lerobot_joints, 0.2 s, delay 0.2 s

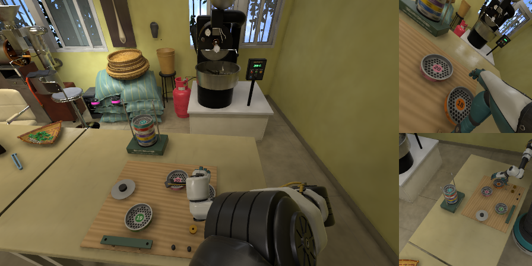R joints -39 45 123 -7 -81 99, 244 -462 84, 3 -6 -100, 38 -92 7, 96, tips 15 -29 114, 21 122 114, 4 123 115, -13 123 111, -29 119 90. Torso joints 453. Base. Head -62 38. Camera 26 -83 747, 37 -69 -62, -88 -47 0
{"j1.pos": -38.6, "j2.pos": 45.0, "j3.pos": 122.9, "j4.pos": -7.3, "j5.pos": -80.6, "j6.pos": 99.1, "grip.pos": 100, "thumb_x.pos": 15.0, "thumb_y.pos": -29.0, "thumb_z.pos": 113.6, "index_x.pos": 21.1, "index_y.pos": 122.0, "index_z.pos": 113.6, "middle_x.pos": 4.0, "middle_y.pos": 122.9, "middle_z.pos": 114.9, "ring_x.pos": -12.8, "ring_y.pos": 123.2, "ring_z.pos": 110.7, "little_x.pos": -28.8, "little_y.pos": 118.9, "little_z.pos": 90.4, "t1.pos": 453.0, "forward.pos": 0.0, "left.pos": 0.0, "turn_left.pos": 0.0, "pan.pos": -61.8, "tilt.pos": 38.5}

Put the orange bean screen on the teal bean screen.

{"j1.pos": -38.0, "j2.pos": 44.4, "j3.pos": 122.8, "j4.pos": -7.4, "j5.pos": -80.9, "j6.pos": 98.3, "grip.pos": 100, "thumb_x.pos": 15.1, "thumb_y.pos": -29.3, "thumb_z.pos": 113.4, "index_x.pos": 20.9, "index_y.pos": 122.0, "index_z.pos": 113.5, "middle_x.pos": 4.1, "middle_y.pos": 123.4, "middle_z.pos": 114.3, "ring_x.pos": -12.8, "ring_y.pos": 123.3, "ring_z.pos": 110.7, "little_x.pos": -28.6, "little_y.pos": 118.6, "little_z.pos": 90.6, "t1.pos": 453.0, "forward.pos": -32.7, "left.pos": -12.8, "turn_left.pos": 0.0, "pan.pos": -61.7, "tilt.pos": 38.4}
